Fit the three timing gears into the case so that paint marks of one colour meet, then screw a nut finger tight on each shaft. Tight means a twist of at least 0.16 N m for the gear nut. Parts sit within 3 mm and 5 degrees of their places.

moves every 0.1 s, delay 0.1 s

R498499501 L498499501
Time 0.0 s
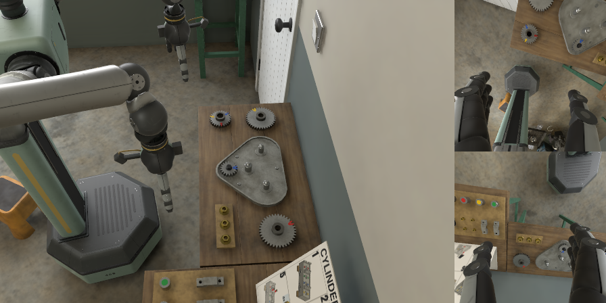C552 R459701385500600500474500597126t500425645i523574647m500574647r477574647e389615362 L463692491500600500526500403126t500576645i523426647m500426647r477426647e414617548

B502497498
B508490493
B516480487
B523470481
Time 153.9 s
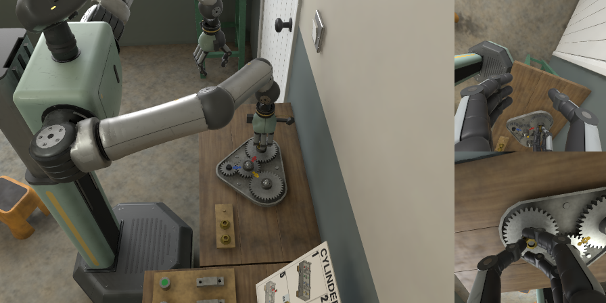C552 R529757463499600499495499400015t500485643i523497642m500518647r477495642e490658405 L486724526500600500594500534060t500540645i523462647m500462647r477462647e435641575

R499499497501501500500
hold
hold
R499499498500505500500
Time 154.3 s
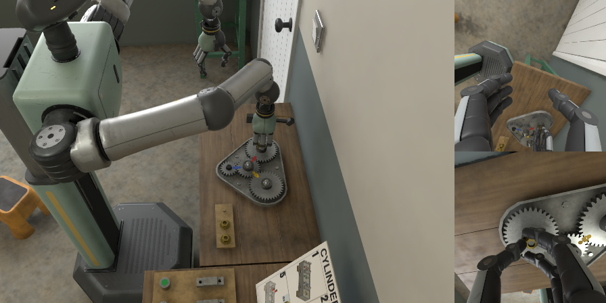C552 R529757463500600499494499400015t500485643i523497642m500518647r477495642e490658404 L486724526500600500594500534060t500540645i523462647m500462647r477462647e435641575

R499499498500512500500
R499499498501519500500
R499499498501527500500
R499499498500535499500
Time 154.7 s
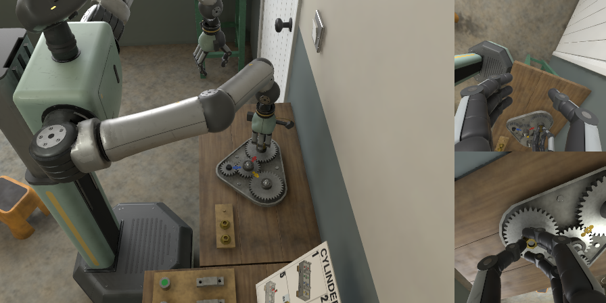C552 R529757463499600500465500406015t500485643i523497642m500518647r477495642e491660404 L486724526500600500594500534060t500540645i523462647m500462647r477462647e435641575

R498499498500542499500e500504501
R498499498500546500500e499499502
R498499498501547500500e499500502
R497499499500548500500e500502501
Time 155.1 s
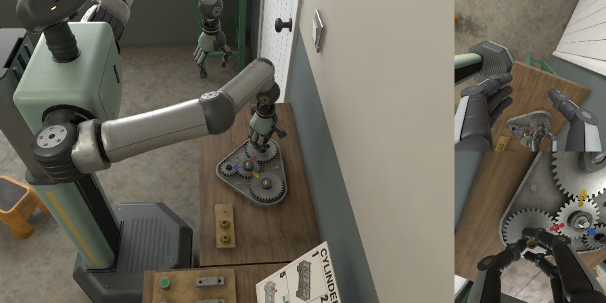C552 R529757463500600500415499448015t500485643i523497642m500518647r477495642e491661403 L486724526499600500594500534060t500540645i523462647m500462647r477462647e435642575

R497500499500547500500e499501502
R497500499500547500500t500514494i500499500m500481492e500503502 Le501501500
R497500500500548500500m500482493e500502502
R497501500500547500500e500502503
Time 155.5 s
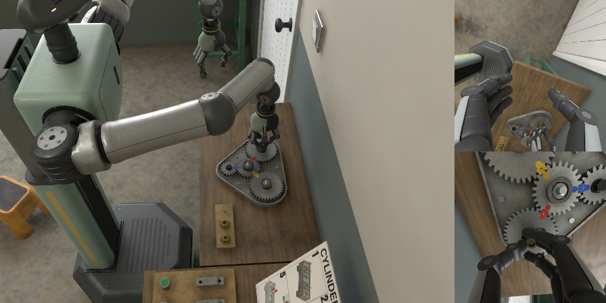C552 R529757462500600500402500517013t500486643i523496642m500517647r477495642e491661403 L486724526500600500594500534060t500540645i523462647m500462647r477462647e435642575

R497500500500547500500m500481493e500502503
R498500501500547500500e499501503
R498500501500547500500e500503502 Le501502500
R498500501500547500500e500502502
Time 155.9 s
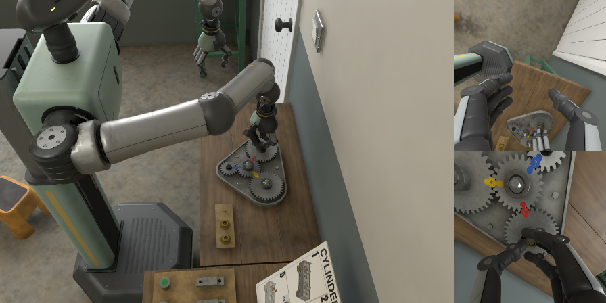C552 R529757462500600500437500578013t500486643i523496642m500517647r477495642e491661403 L486724526500600500594500534060t500540645i523462647m500462647r477462647e435642576

R499501501501547500500e500502502
R498501501500548499500e500502502
R499501501500547499500e499500504
R499501501500547500500e499502504
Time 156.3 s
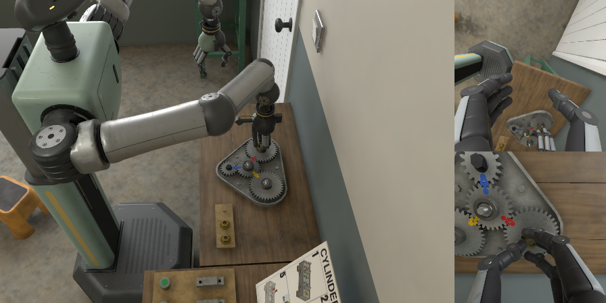C552 R529757462500600500504500600013t500486643i523496642m500517647r477495642e491661403 L486724526500600500594500534060t500540645i523462647m500462647r477462647e435642576

R500501501501547500500e499502503
R500501501501547500500e499502503
R500501501500547500500e499503503
R501501501500547499500e499502503
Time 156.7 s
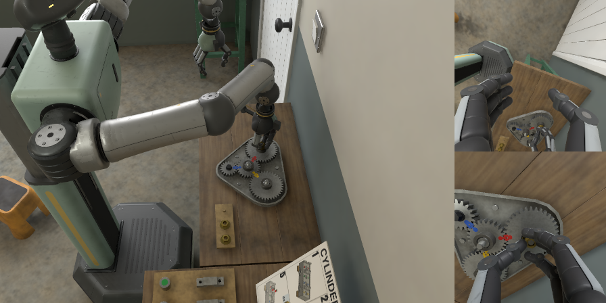C552 R528757462500600500568500573013t500485643i523496642m500516647r477495642e491661404 L486724526500600500594500534060t500540645i523462647m500462647r477462647e435641576

R501500501500545499500
R501500501500538500500e500506502
R501501500501532500500 Le501497500
R501500500501524499500
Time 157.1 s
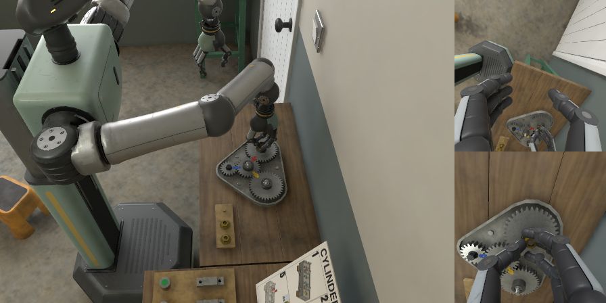C552 R528757462500600500597500523013t500485644i523496642m500516647r477495642e491662403 L486724526500600500594500534060t500540645i523462647m500462647r477462647e435642575

R501501500500516499500
R501500500500508500500
hold
hold
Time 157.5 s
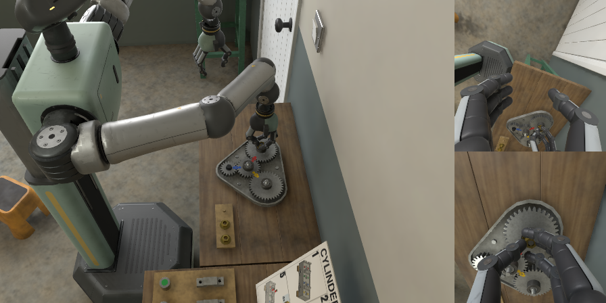C552 R528757462499600499600501508013t500485644i523496642m500516647r477495642e491663403 L486724526500600500594500534060t500540645i523462647m500462647r477462647e435642575

hold
Rt500508497m500491496
Rt500499500m500499500
Ri500501500m500501500r500501500
hold
Rt500500499i500502500m500502500r500502500
Ri500502500r500502500
